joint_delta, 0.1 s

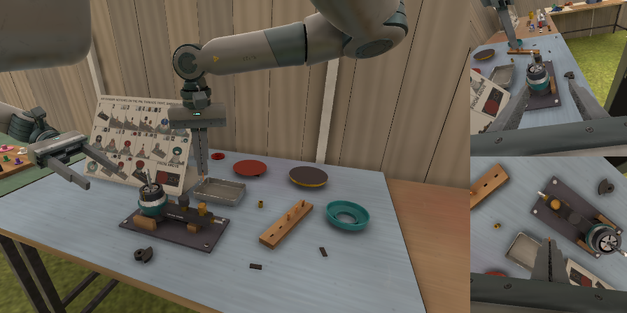R joints 68 27 -106 127 -122 82 -103, 379 -80 137, 0 0 -100, -47 88 0, 2. L joints 9 68 -66 119 131 -28 71, 271 158 130, 0 -92 -40, -100 0 1, 78. Torso joints 939. Base. Camera -105 -379 431, 83 36 -42, 39 -92 -2

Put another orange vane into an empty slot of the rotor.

R515418493474518503424501
